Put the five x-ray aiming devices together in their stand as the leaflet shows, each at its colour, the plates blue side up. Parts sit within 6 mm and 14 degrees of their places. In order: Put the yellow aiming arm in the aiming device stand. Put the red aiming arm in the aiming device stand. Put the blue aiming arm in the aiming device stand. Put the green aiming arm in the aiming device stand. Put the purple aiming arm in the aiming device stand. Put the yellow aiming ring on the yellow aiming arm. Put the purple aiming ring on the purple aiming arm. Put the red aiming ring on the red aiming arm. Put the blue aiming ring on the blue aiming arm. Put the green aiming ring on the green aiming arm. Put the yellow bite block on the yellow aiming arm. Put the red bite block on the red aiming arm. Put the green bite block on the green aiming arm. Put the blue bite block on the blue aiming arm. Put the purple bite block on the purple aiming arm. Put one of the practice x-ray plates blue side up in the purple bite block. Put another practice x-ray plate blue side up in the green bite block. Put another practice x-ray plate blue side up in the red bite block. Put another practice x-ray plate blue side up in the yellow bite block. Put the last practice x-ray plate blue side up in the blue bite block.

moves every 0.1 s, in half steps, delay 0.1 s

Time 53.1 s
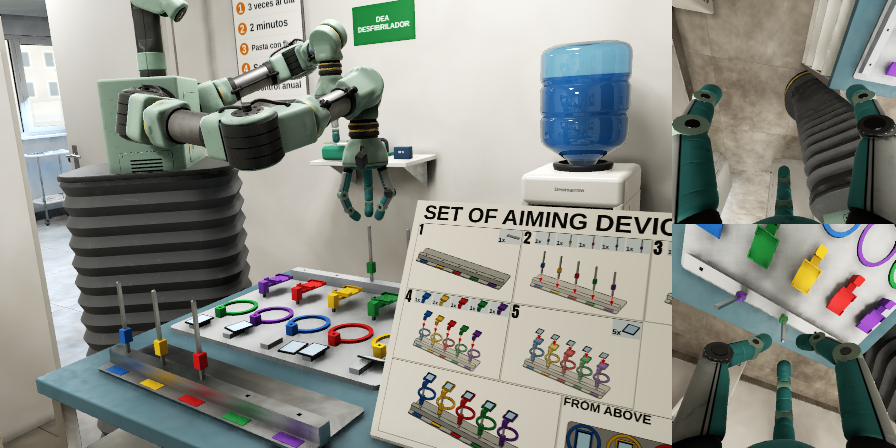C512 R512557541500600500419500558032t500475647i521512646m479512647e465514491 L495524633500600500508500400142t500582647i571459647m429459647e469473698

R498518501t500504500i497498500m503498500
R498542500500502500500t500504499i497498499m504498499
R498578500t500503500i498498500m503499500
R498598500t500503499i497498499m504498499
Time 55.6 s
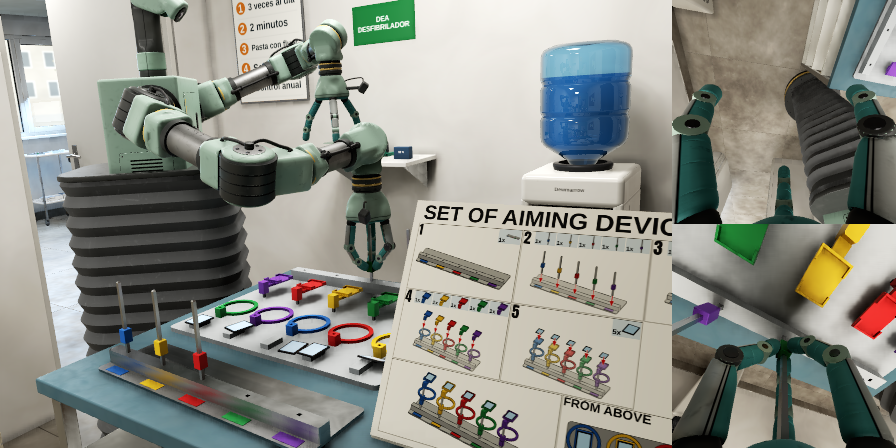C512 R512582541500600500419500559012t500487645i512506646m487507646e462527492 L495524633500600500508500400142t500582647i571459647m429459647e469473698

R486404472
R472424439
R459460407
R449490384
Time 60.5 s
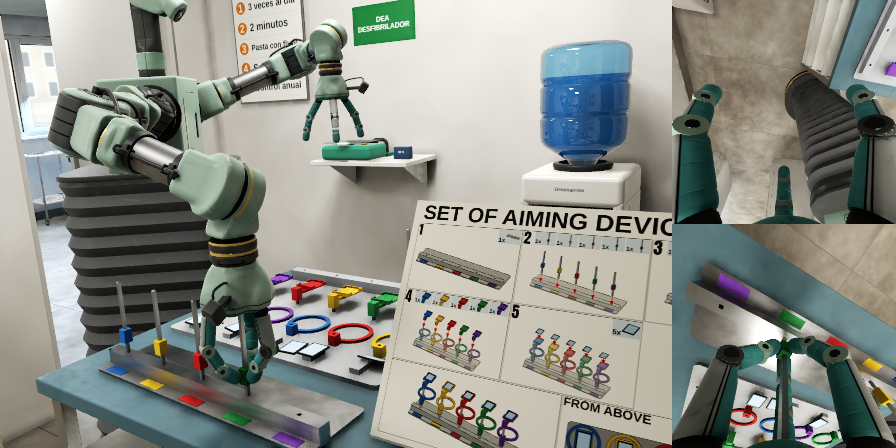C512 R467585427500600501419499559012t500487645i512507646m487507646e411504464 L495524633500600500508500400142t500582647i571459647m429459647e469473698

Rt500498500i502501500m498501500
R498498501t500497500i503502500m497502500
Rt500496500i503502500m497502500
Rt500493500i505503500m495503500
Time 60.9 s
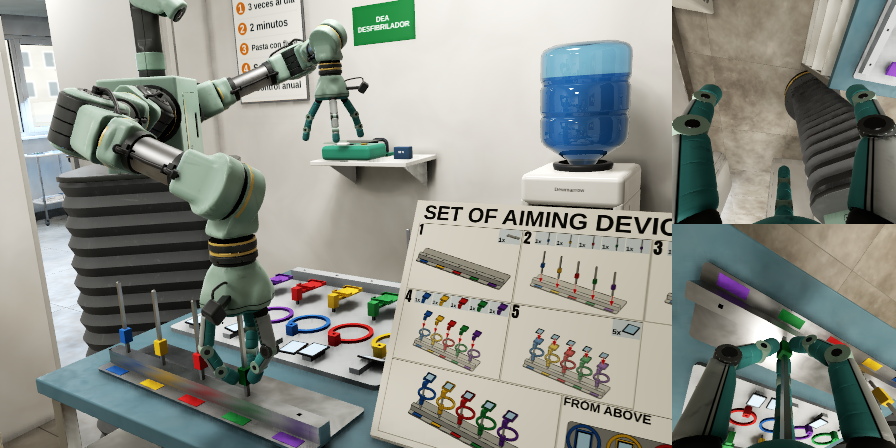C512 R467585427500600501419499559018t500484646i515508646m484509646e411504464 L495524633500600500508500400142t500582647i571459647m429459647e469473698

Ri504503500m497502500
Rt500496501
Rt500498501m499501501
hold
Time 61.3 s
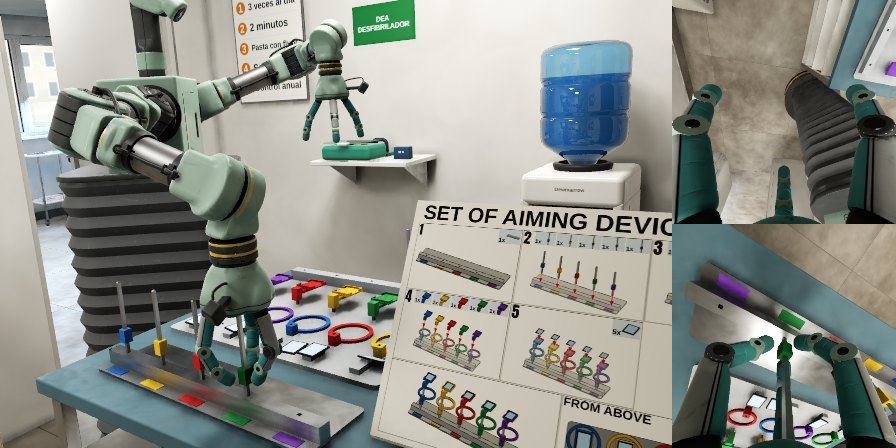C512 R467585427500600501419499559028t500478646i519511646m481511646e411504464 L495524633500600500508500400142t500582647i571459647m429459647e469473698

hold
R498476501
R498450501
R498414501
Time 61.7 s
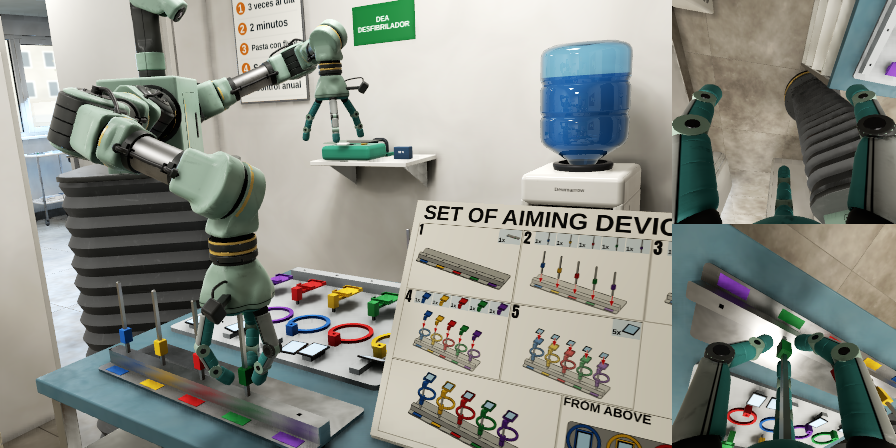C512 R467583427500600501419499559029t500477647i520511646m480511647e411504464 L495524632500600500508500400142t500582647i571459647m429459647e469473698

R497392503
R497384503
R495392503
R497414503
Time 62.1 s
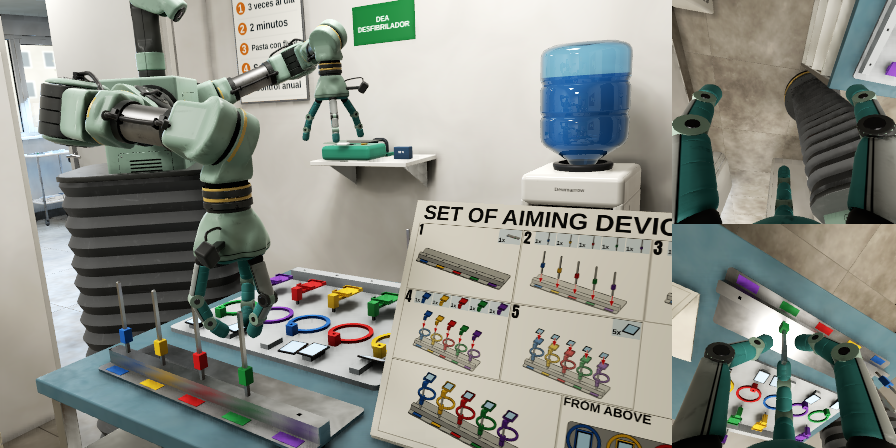C512 R467564427500600500419500559029t500477647i520511646m480511647e407498463 L495524633500600500508500400142t500582647i571459647m429459647e469473698

R497438503
R498464501
hold
R497494503
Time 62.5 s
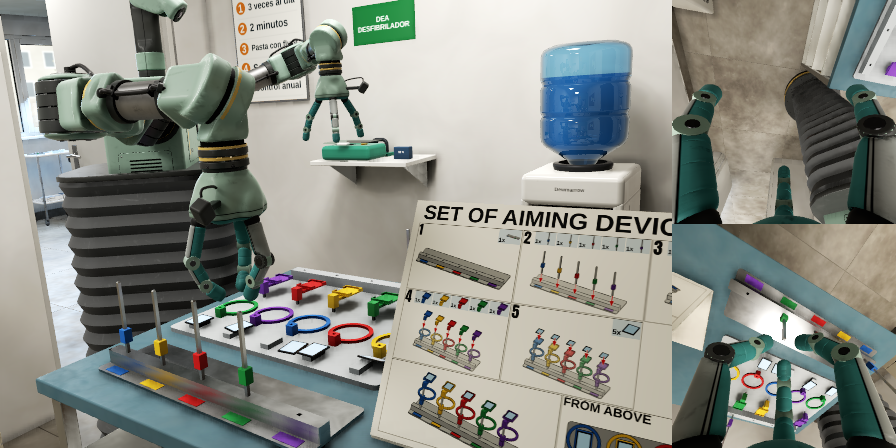C512 R467556427500600501419499559029t500477647i520511646m480511647e407497463 L495524633500600500508500400142t500582647i571459647m429459647e469473698

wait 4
R495496503
hold
hold
hold
B499499500
B494493500
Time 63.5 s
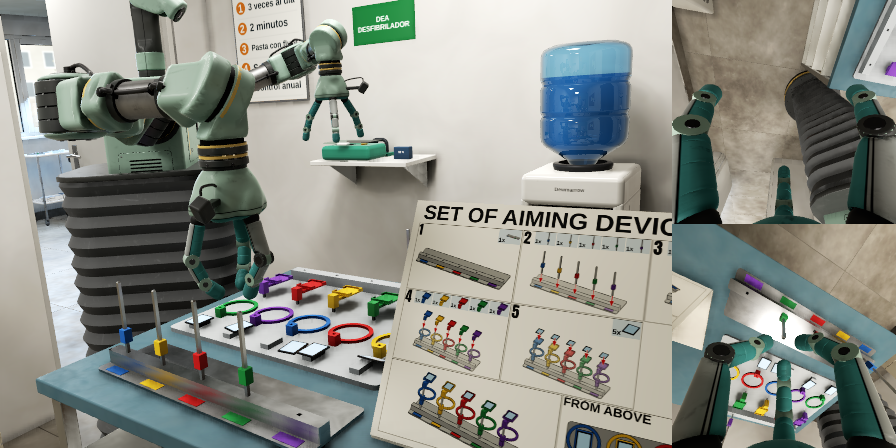C512 R467556427500600501419499559029t500477647i520511646m480511647e407497463 L495524633500600500508500400142t500582647i571459647m429459647e469473698

B484483500
B473472500
B465464499
B462460499
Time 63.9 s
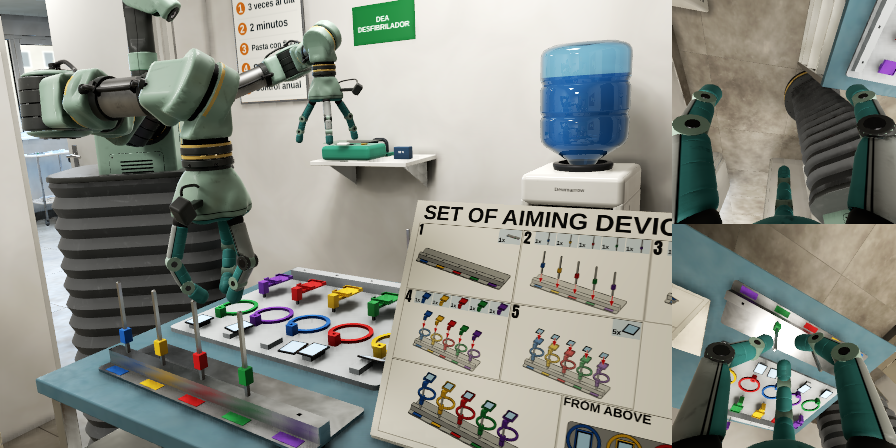C512 R461555420499600500419499559029t500477647i520511646m480511647e401497457 L489525625499600500508500400142t500582647i571459647m429459647e464473691

B465463499
B472470500
B483481500
hold
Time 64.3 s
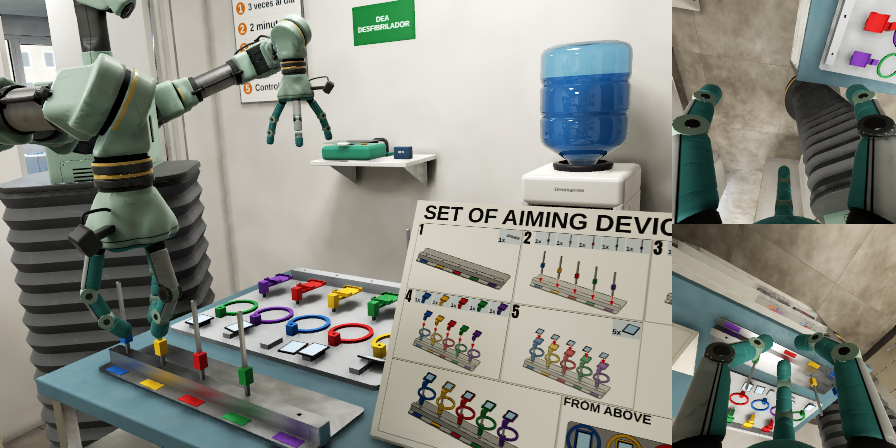C512 R446557401500600501419499559029t500477647i520511646m480511647e388497441 L474523606500600501508501400142t500582647i571459647m429459647e451473675

hold
hold
hold
hold
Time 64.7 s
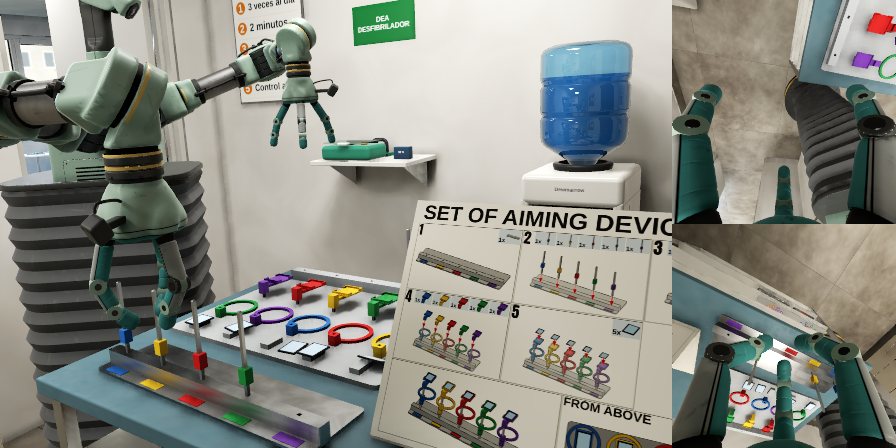C512 R449555404499600500419499559029t500477647i520511646m480511647e387497439 L477525610499600499508500400142t500582647i571459647m429459647e449473674

hold
hold
hold
hold
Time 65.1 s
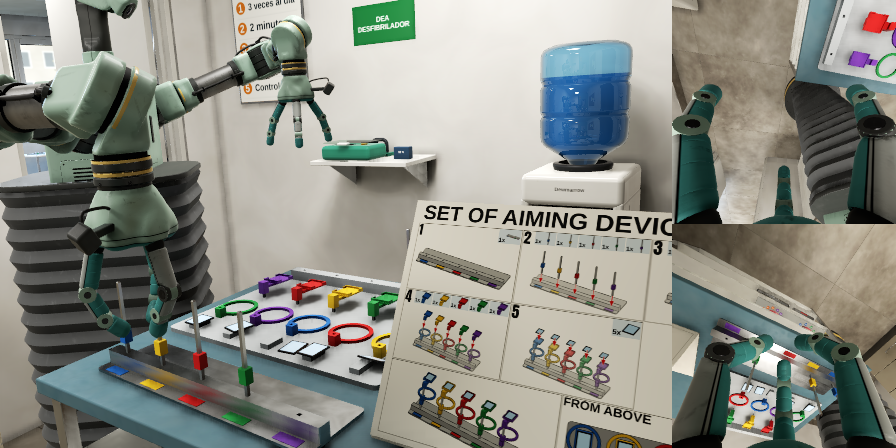C512 R447556401500600501419499559029t500477647i520511646m480511647e387497439 L475524607500600501508501400142t500582647i571459647m429459647e450473673

hold
hold
hold
R508498518t500498500i502501501m499501500 L496496499
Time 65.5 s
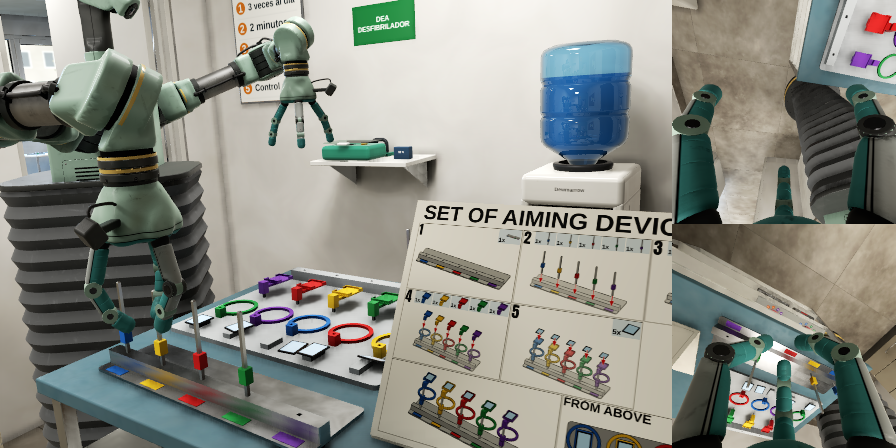C512 R447555402500600501419499559029t500477647i520511646m480511647e387497439 L476524608500600500508500400142t500582647i571459647m429459647e450473673

R522498543
R545498575499500498500i501501500
R558498599
R569498612499500498500
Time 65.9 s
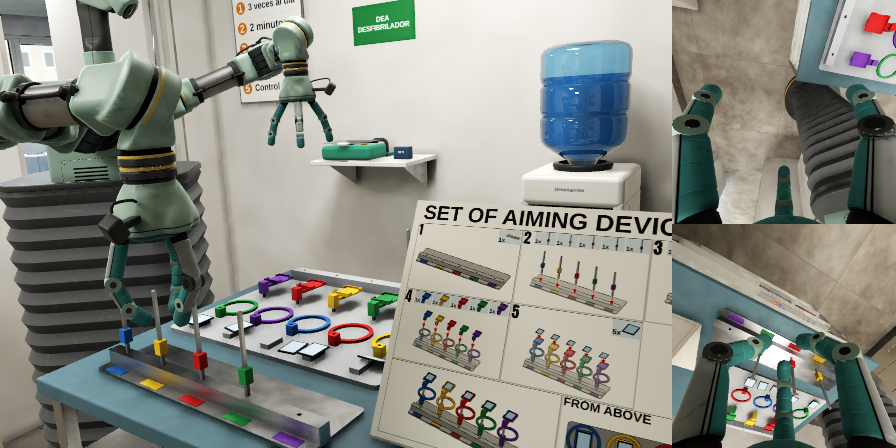C512 R454556412500600500419500559032t500475647i521512647m479512647e388498439 L476524608500600500508500400142t500582647i571459647m429459647e450473673

R572500617499500498500
R572500615499500498500
R572500617499500496500
R570498616 L496498501
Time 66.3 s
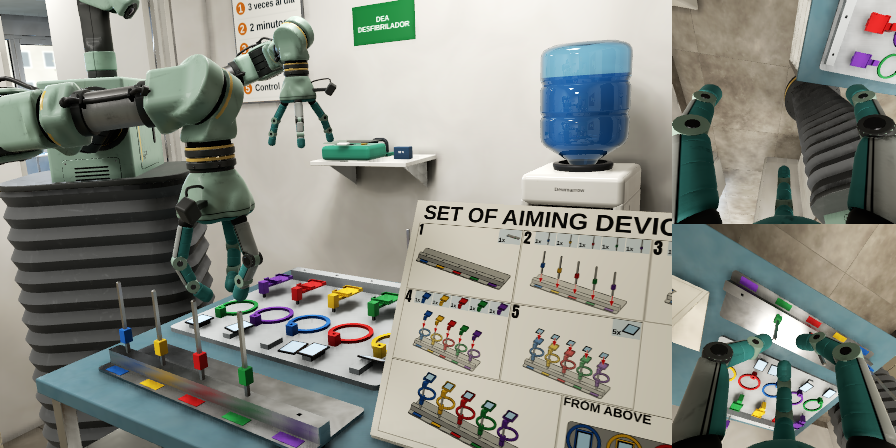C512 R465556430501600499419502559033t500475647i521512646m479512647e393502439 L476524608500600500508500400142t500582647i571459647m429459647e450473673

R572498617499500496500
R572500617499498498500
R572500617497498497500
R572498617
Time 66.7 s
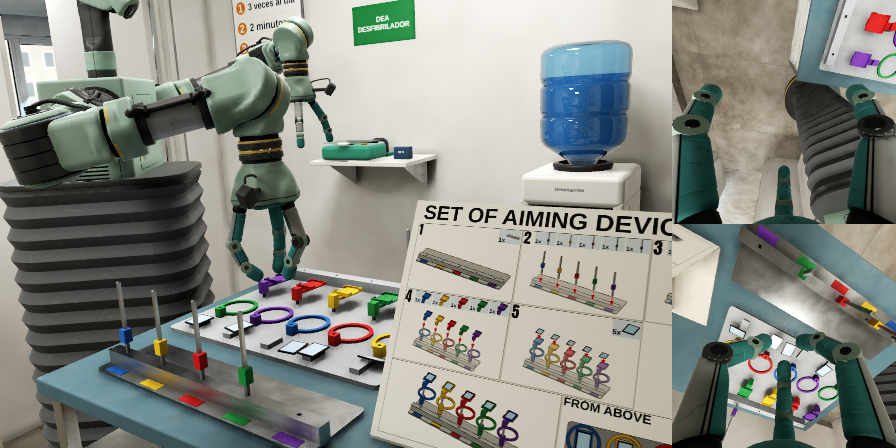C512 R479557449503600498419504559033t500475647i521512646m479512647e405510442 L476524608500600500508500400142t500582647i571459647m429459647e450473673

R572498617499500498500e598522545
R572498617499500498500e595510548
R572498617499500496500e594500552
R572498617497500495500e591490556
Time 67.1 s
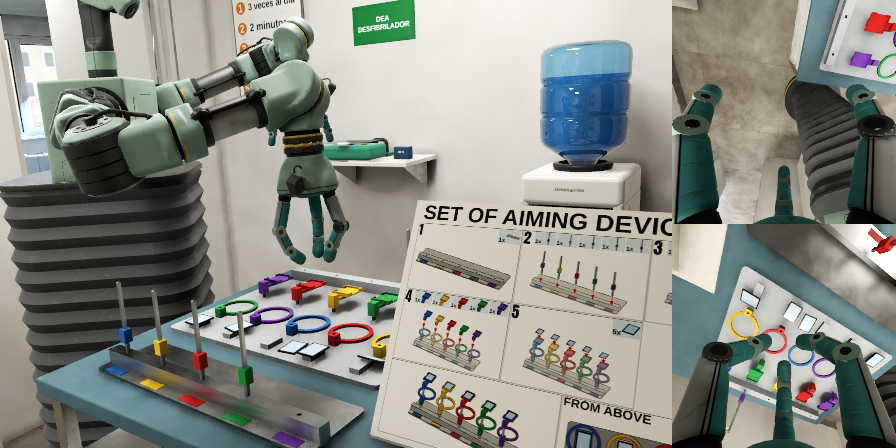C512 R492557469504600497419505559033t500475647i521512646m479512647e422514449 L476524608500600500508500400142t500582647i571459647m429459647e450473673

R572498615e593492564
R570498614e592488570
R572500615499500498500e590492578
R572500617e586484583
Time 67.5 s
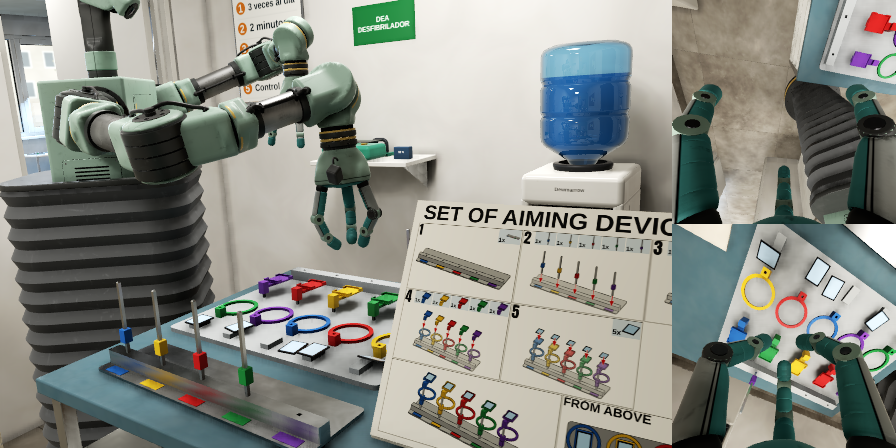C512 R506557492506600495419508559033t500475647i521512646m479512647e441512463 L476524608500600500508500400142t500582647i571459647m429459647e450473673

R572498617497500495500
R570498616
R570498614497500495500e577486606
R566498607
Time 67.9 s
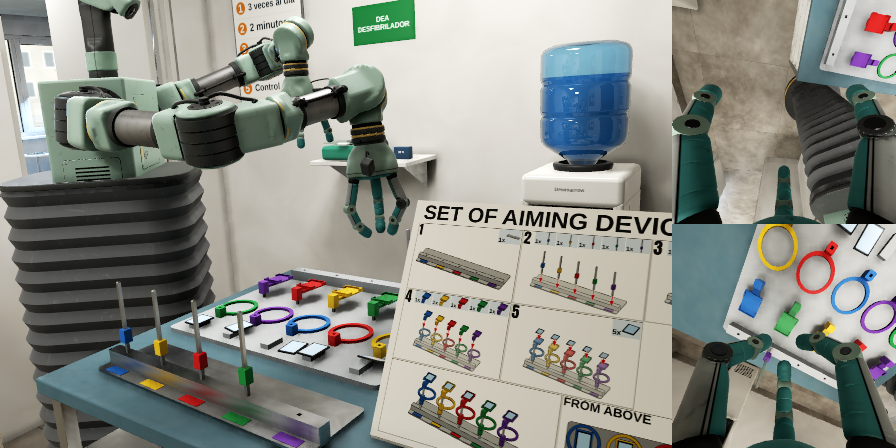C512 R520558512508600494420510559033t500475647i521512646m479512647e455510479 L476524608500600500508500400142t500582647i571459647m429459647e450473673

R558496597
R545498575
R530498555499498498500
R515498531
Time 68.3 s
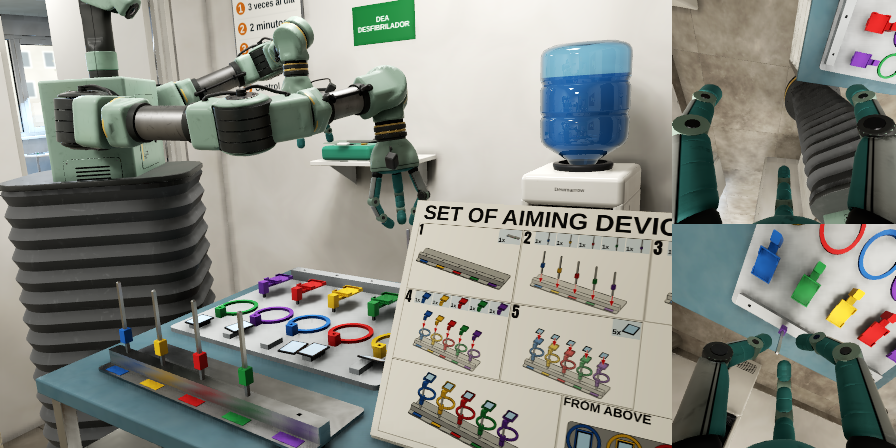C512 R529558526508599493419511558033t500475647i521512646m479512647e463508493 L476524608500600500508500400142t500582647i571459647m429459647e450473673

R505496514
R500496502500500498500
hold
hold
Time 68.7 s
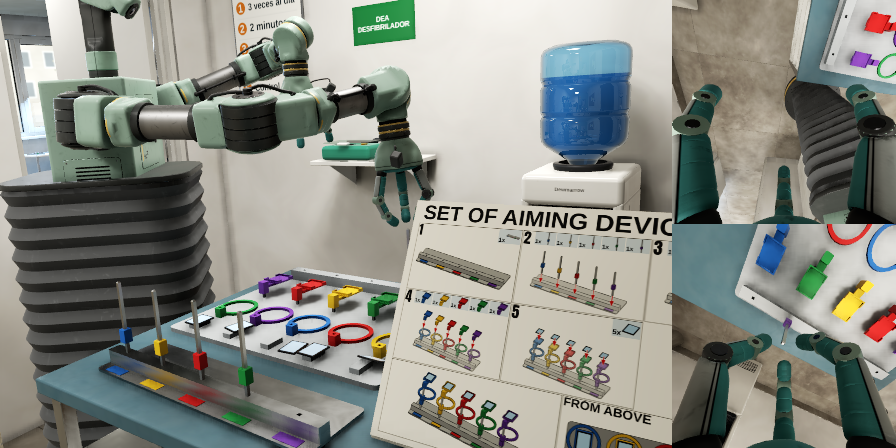C512 R530558527509599493419512558033t500475647i521512646m479512647e464507495 L476524608500600500508500400142t500582647i571459647m429459647e450473673

hold
hold
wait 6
R500518500t500501500i499499500m502498499
R500542500t500505498i495497498m506496497
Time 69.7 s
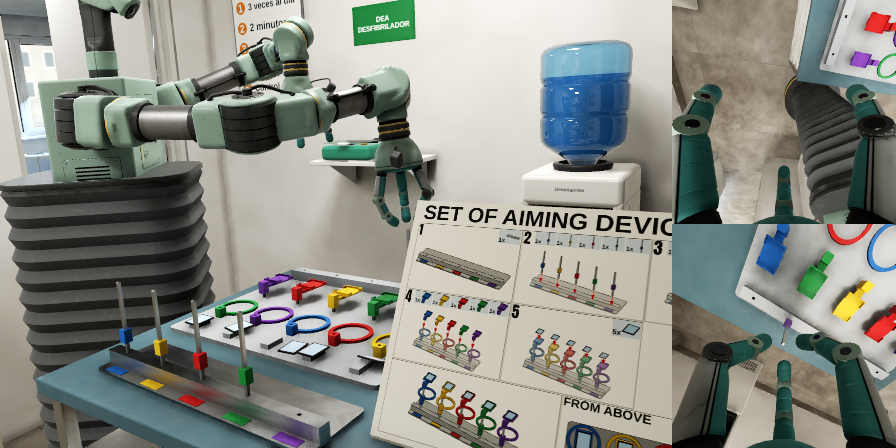C512 R530558527509599493419512558033t500475647i521512646m479512647e464508495 L476524608500600500508500400142t500582647i571459647m429459647e450473673

R500576502t500501500i499499500m501499500
R500596502t500503499i496498499m504498499
R498600501t500501501i500500501m500500501
R498588501t500502500i498499500m502499500
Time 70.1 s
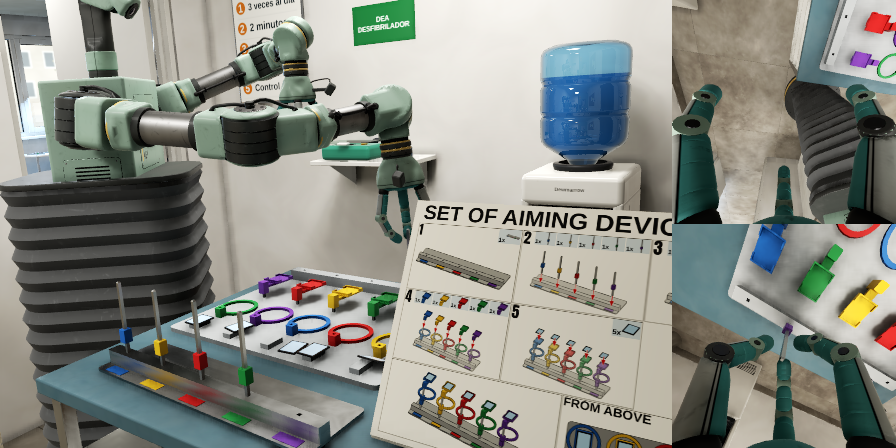C512 R531569527509599493419511558026t500478646i518511646m482510646e464514496 L476524608500600500508500400142t500582647i571459647m429459647e450473673

R496566501t500501501i500500501m499501501
R495544503t500502499i497498499m503498499
R496524501t500500501i501500501m499501501
Rt500499500
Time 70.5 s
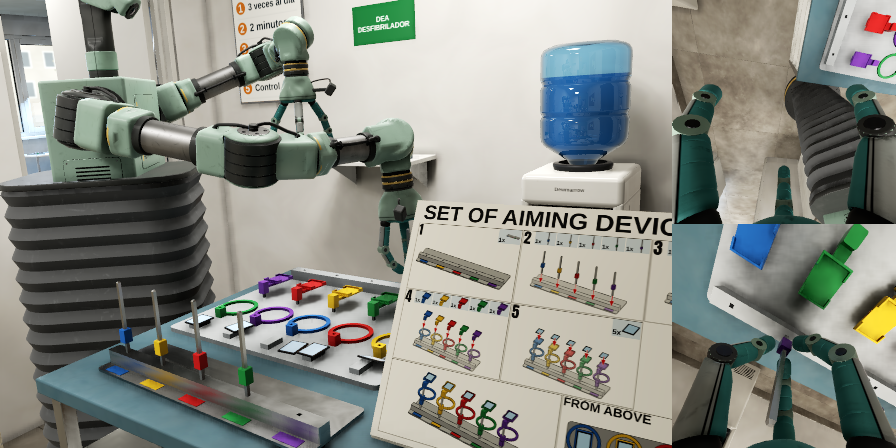C512 R531583527509599493419511558023t500480646i517510646m483510646e463522497 L476524608500600500508500400142t500582647i571459647m429459647e450473673

hold
R498496501t500504500i496498500m503498500
Rm505497500
Rt500505500i495498500
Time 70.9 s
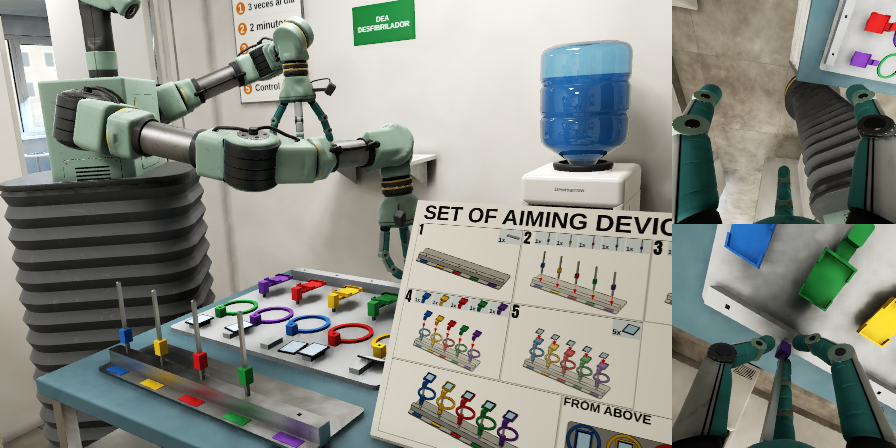C512 R531584527509599493419512558023t500480646i517509647m483510647e463523497 L476524608500600500508500400142t500582647i571459647m429459647e450473673

Rt500502500i497498499m503498499
Rt500505498i493496497m506496497
Rt500508496i489494494m510494494
Ri489494494m511494494
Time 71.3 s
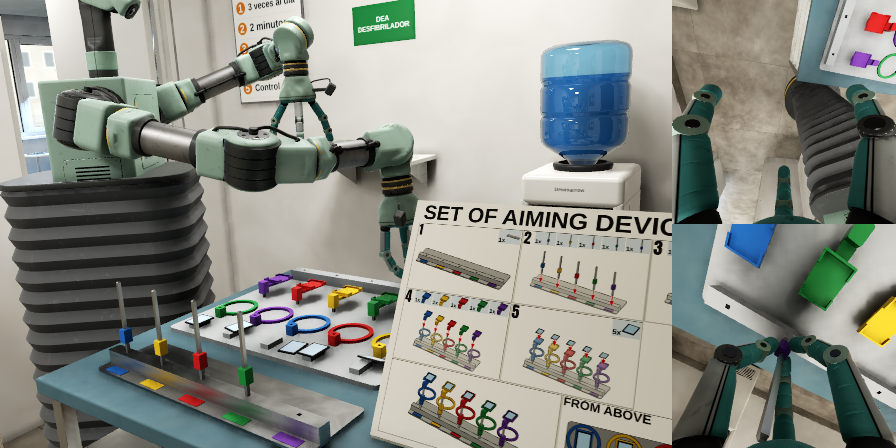C512 R531584527509599493419512558014t500485646i513507647m487507646e463523497 L476524608500600500508500400142t500582647i571459647m429459647e450473673

hold
hold
R498476501
R496450499i490495495
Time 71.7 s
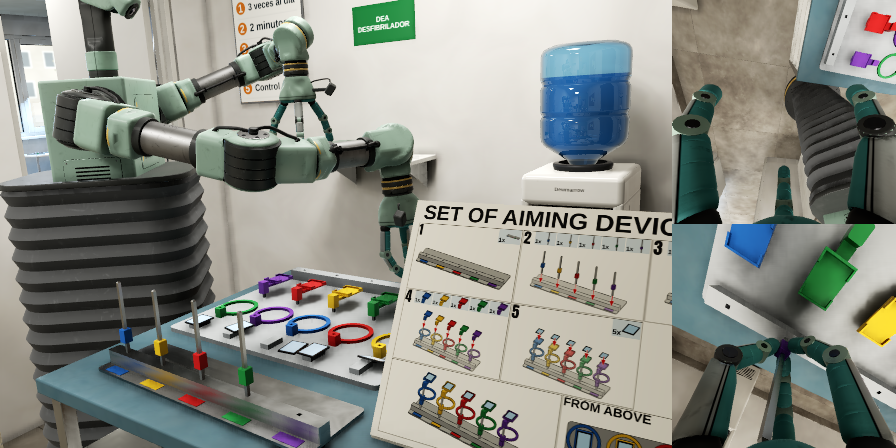C512 R531584527509599493419512558012t500486646i512507646m487507646e463523497 L476524608500600500508500400142t500582647i571459647m429459647e450473673

R493418488
R484404471
R470424437
R458458405
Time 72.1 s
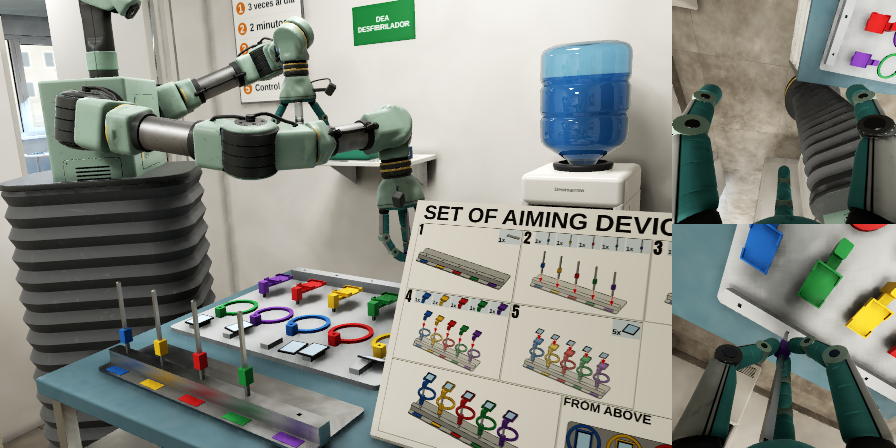C512 R530573526510599493419512558012t500486646i512507646m487507646e463517494 L476524608500600500508500400142t500582647i571459647m429459647e450473673

R449492382
R447504375498498500500
R447508375
R446506377
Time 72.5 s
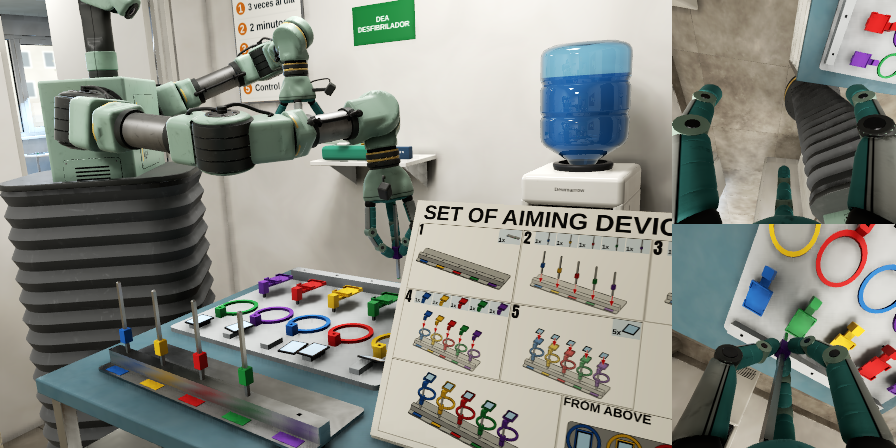C512 R521569505510599493419512557012t500486646i512507646m487507646e451514474 L476524608500600500508500400142t500582647i571459647m429459647e450473673

R446506377
R446506377498498501500
R448506378
R446506377
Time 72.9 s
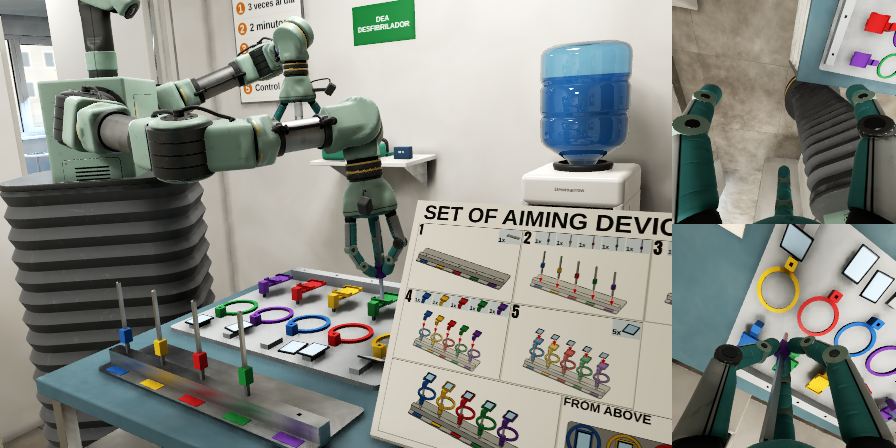C512 R513571483510599492418513556012t500486646i512507646m487507646e439514461 L476524608500600500508500400142t500582647i571459647m429459647e450473673

R448506378
R446506377498500500500
R446506377
R446506377498498500500
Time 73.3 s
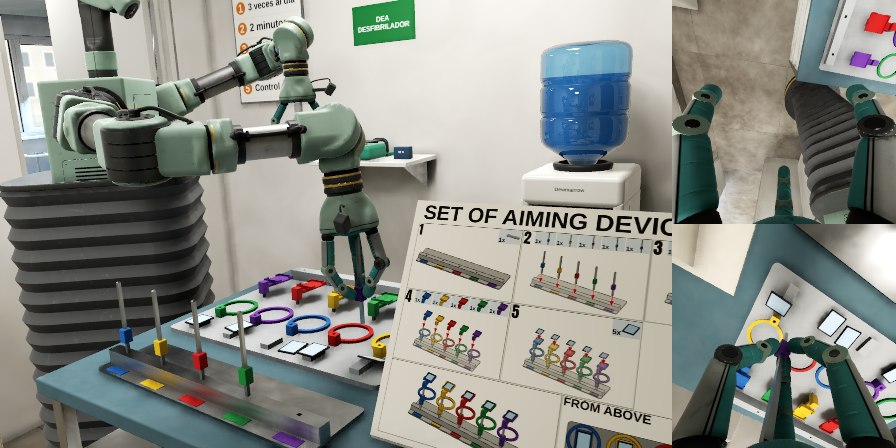C512 R505573464510599492418513556012t500486646i512507646m487507646e430513454 L476524608500600500508500400142t500582647i571459647m429459647e450473673

R448506378
R448506378498498500500i490496495m511496495
R448504378
R448506380
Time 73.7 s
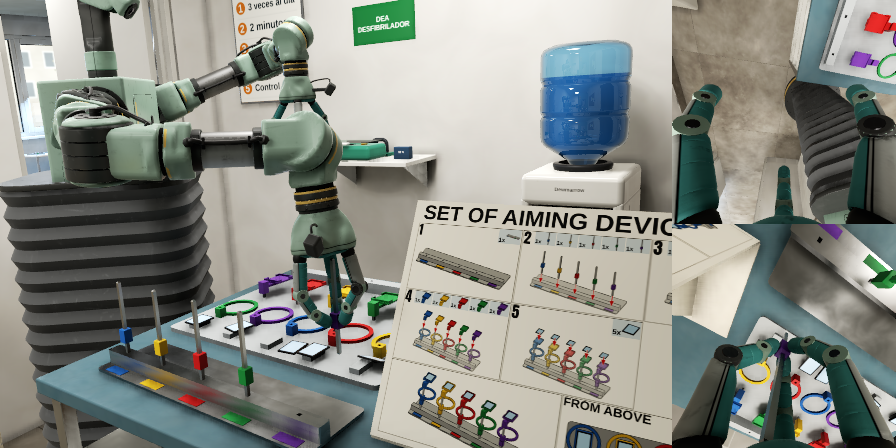C512 R496574442510599491418513555012t500486646i512507646m487507646e419512448 L476524608500600500508500400142t500582647i571459647m429459647e450473673

R450504387498500500500
R455504400
R464502423
R475500444498498500500
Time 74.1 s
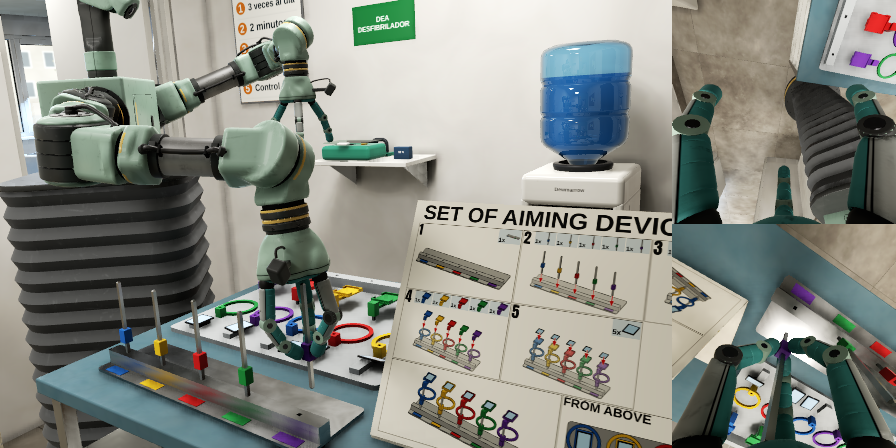C512 R487576420510599491417513555012t500486646i512507646m487507646e413511445 L476524608500600500508500400142t500582647i571459647m429459647e450473673

R485498469
hold
hold
hold
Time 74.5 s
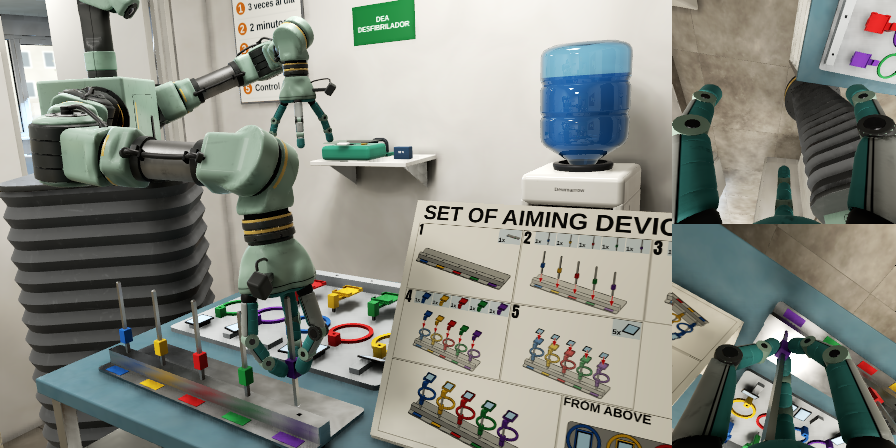C512 R485576414510599490417514554012t500486646i512507646m487507646e412511444 L476524608500600500508500400142t500582647i571459647m429459647e450473673

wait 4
R499496504
hold
hold
hold
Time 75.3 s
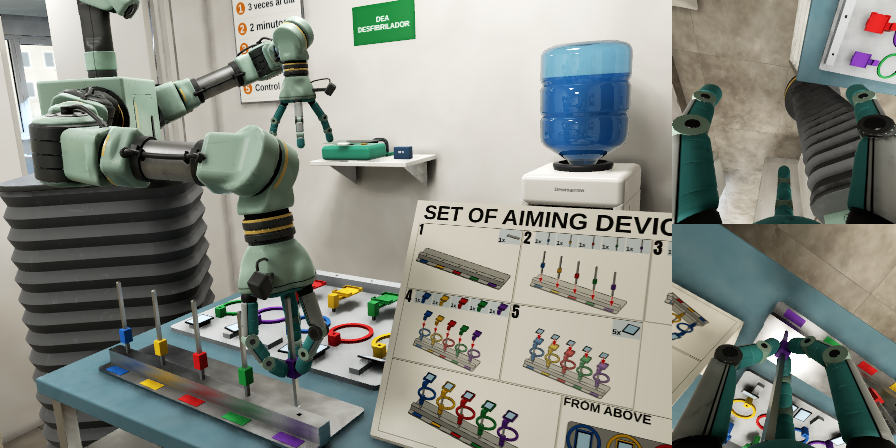C512 R485576414510599490417514554012t500486646i512507646m487507646e412511445 L476524608500600500508500400142t500582647i571459647m429459647e450473673

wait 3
R497498503503500503500
R500502502505498503500
R501508502505498503500
R500512502
R497514503
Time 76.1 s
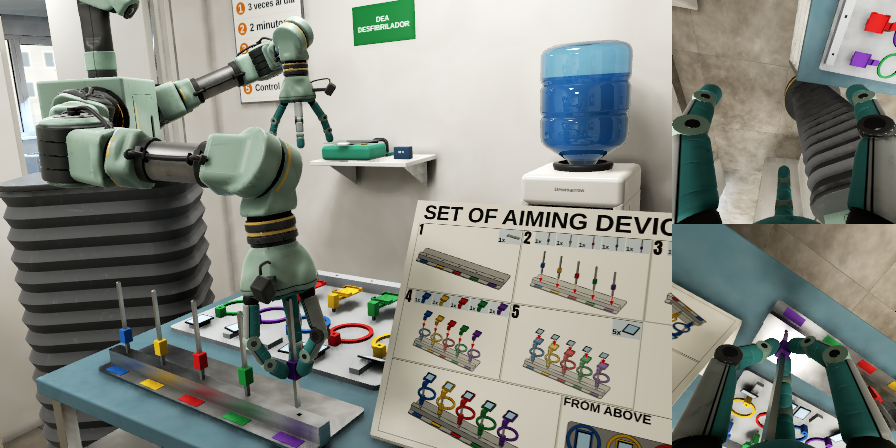C512 R485578414508599493416511554012t500486646i512507646m487507646e415512446 L476524608500600500508500400142t500582647i571459647m429459647e450473673

R497514503
R497510503
hold
hold
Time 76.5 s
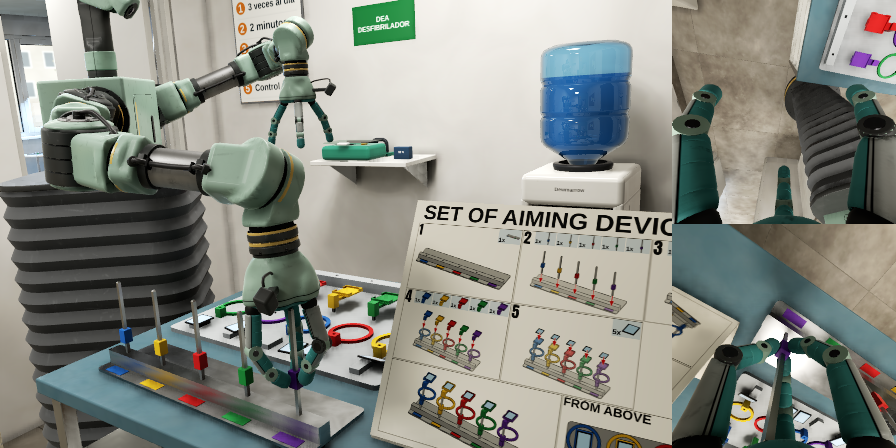C512 R485580414508599493416511554012t500486646i512507646m487507646e415513446 L476524608500600500508500400142t500582647i571459647m429459647e450473673

hold
R498504501
R498512501
R497518503
